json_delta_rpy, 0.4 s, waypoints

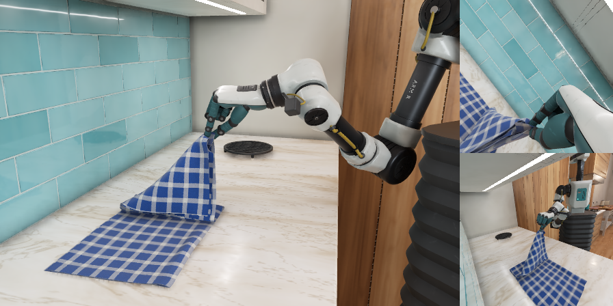R 468 -389 195, 32 -47 -82, 76 -39 52, 0, tips 10 40 125, 17 53 126, 6 45 63, -10 43 56, -22 42 51. Camera 825 321 376, -47 -84 -27, -87 49 0

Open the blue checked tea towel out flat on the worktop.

{"arm": {"position": {"x": -121.7, "y": -116.0, "z": -16.6}, "rotation": {"roll": -5.1, "pitch": -17.0, "yaw": -18.3}, "thumb": {"thumb_x": 6.7, "thumb_y": 23.0, "thumb_z": -9.1}, "index": {"index_x": 4.4, "index_y": -23.7, "index_z": -10.9}, "middle": {"middle_x": 0.0, "middle_y": -0.3, "middle_z": 0.6}, "ring": {"ring_x": 0.3, "ring_y": 0.0, "ring_z": -0.2}, "little": {"little_x": 0.7, "little_y": -0.8, "little_z": 0.4}}}
